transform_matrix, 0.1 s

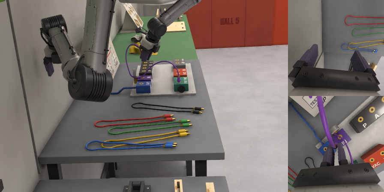R 409 -369 168, 46 4 -89, 7 -100 -1, 13. L 308 222 275, 13 -20 -97, -86 -51 -1, 94. Base. Camera -772 1081 665, 60 -72 -35, -78 -62 -6
right matrix: 0.886 0.070 0.457 0.409 0.059 -0.998 0.037 -0.369 0.459 -0.006 -0.888 0.168; gripper: 0.013
left matrix: 0.488 -0.863 0.132 0.308 -0.839 -0.505 -0.203 0.222 0.242 -0.012 -0.970 0.275; gripper: 0.094
base: 0.000 0.000 0.000

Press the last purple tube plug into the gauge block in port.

right matrix: 0.842 0.078 0.534 0.426 0.068 -0.997 0.040 -0.380 0.536 0.003 -0.844 0.122; gripper: 0.000
left matrix: 0.488 -0.863 0.132 0.308 -0.839 -0.505 -0.203 0.223 0.242 -0.012 -0.970 0.275
